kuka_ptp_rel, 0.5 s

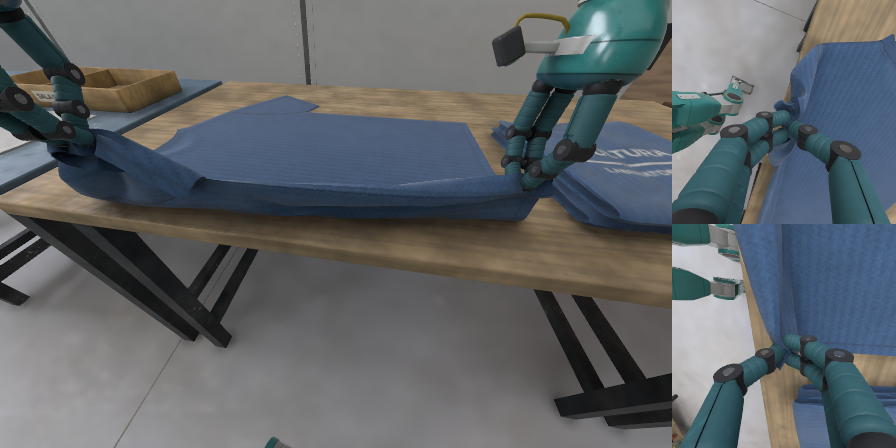R joints 84 36 -73 76 93 -94 44, 476 -94 82, -20 -4 -98, 96 21 -20, 0, tips 0 -7 145, 12 7 146, -12 7 146. L joints -22 125 14 129 -73 56 68, 291 367 134, 0 0 -100, 89 46 0, 0, tips 0 12 145, 12 -2 146, -12 -2 146. Torso joints 487. Base. Head 22 45. Camera 184 30 226, 66 27 -71, 37 -93 0

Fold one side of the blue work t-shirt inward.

R: PTP_REL {A1 -0.94, A2 3.94, A3 -0.64, A4 8.93, A5 0.73, A6 1.19, A7 4.85}
L: PTP_REL {A1 -0.07, A2 0.08, A3 0.05, A4 0.01, A5 0.03, A6 -0.05, A7 0.03}
L: GRIP(0.4)
SET_base({forward 27.6, left 5.9, turn_left -0.09})
